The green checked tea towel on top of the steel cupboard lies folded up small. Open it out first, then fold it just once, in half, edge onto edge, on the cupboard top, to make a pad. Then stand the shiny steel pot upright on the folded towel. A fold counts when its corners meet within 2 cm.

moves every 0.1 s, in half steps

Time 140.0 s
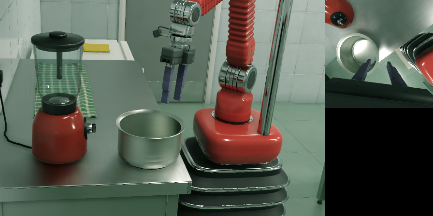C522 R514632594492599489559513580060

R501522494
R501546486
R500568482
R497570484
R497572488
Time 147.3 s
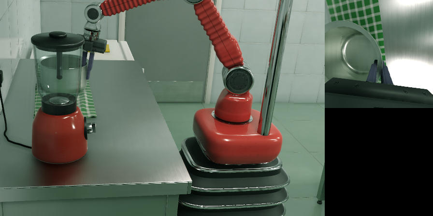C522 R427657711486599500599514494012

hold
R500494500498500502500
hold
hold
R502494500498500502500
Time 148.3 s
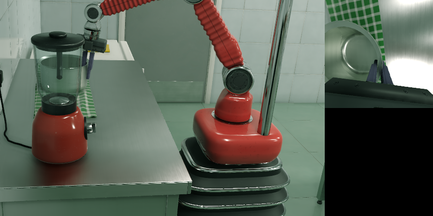C522 R427657711486599499599514494012

hold
hold
hold
hold
hold
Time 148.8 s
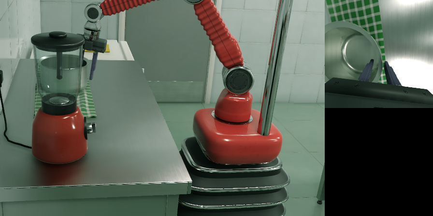C522 R427657711486599499599514494044

hold
hold
hold
R500496500502500500500
R504476498
R508452497502500498500
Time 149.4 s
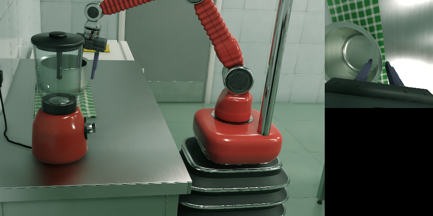C522 R428654710486599500599514494050

R510426499
R512412499
R518404500
R524406500
R540414497
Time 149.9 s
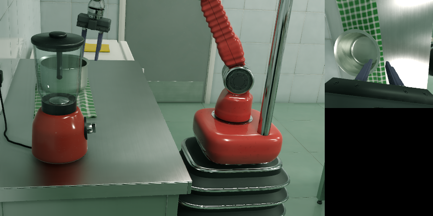C522 R432633710487599501599513494050

R562424497
R589442496
R601458497
R595470496
R575478496
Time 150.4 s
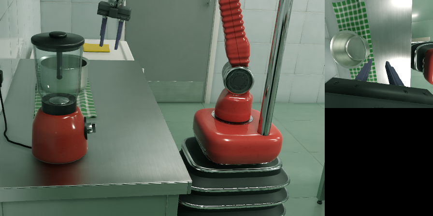C522 R453621709486599501599514494050

R544488498
hold
hold
hold
hold
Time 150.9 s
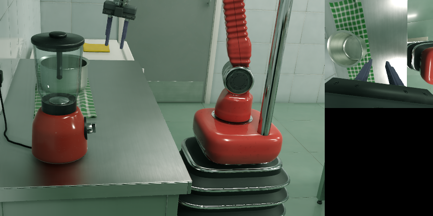C522 R457621709487599501599513494050

hold
hold
hold
hold
hold
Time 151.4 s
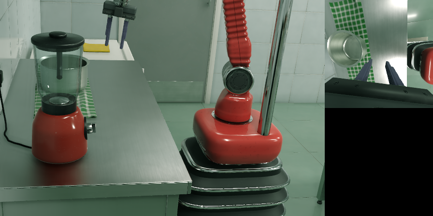C522 R457621709487599501599513494050

hold
hold
hold
hold
hold
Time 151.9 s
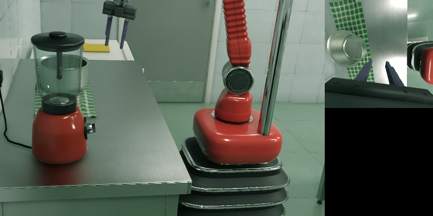C522 R457621709487599501599513494050

done
